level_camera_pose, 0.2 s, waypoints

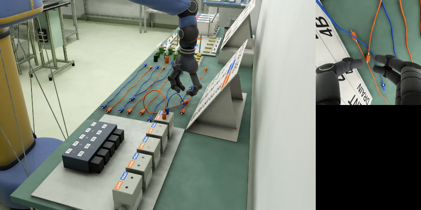R 128 564 1111, 0 100 0, -70 0 71, 24, tips 0 -24 158, 15 23 160, -15 22 160. Camera 622, 1 49 87, 100 -2 0
R532641528500600500430500571024t500500500i500500500m500500500

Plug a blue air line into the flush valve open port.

R532642528500600500430500572025t500499500i500501500
